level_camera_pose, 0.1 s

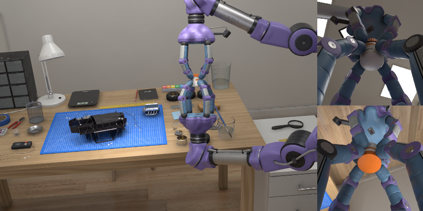R 102 554 1461, -5 95 -29, -77 -22 -60, 33, tips 0 -27 179, 25 0 179, 0 26 179, -27 0 179. L 103 590 1450, 3 -94 34, -48 28 83, 29, tips 0 25 178, 22 -1 178, -3 -24 179, -28 0 179. Camera 1010, -3 42 91, 100 6 0
R525638615495595471423478440033t500500500i500500500m500500500r500500500 L526648612503406534452528583029t500500500i500500500m500500500r500500500

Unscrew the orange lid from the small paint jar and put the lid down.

R526639616496596472454473415017t500513494i482497491m499482491r519502490 L525647612503406534452528583014t498488494i484494491m503520490r517504492
